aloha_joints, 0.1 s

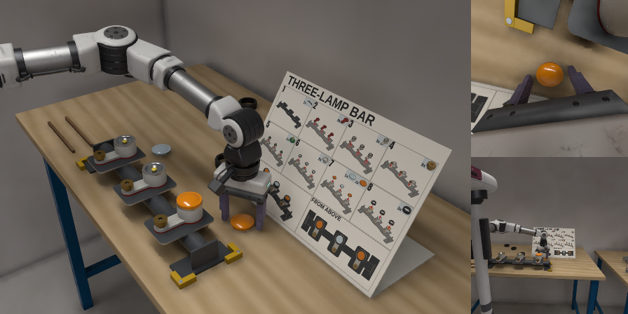R joints 5 91 103 77 85 78 69, 682 -408 17, -1 -1 -100, -49 87 0, 70. Torso joints 683. Base. Camera 179 -1072 711, 50 68 -54, 80 -59 -1
[0.081, 1.592, 1.793, 1.348, 1.491, 1.353, 1.207, 0.63, 0.683, 0.000, 0.000, 0.000]

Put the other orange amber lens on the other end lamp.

[0.081, 1.592, 1.793, 1.348, 1.491, 1.353, 1.207, 0.27, 0.683, 0.000, 0.000, 0.000]
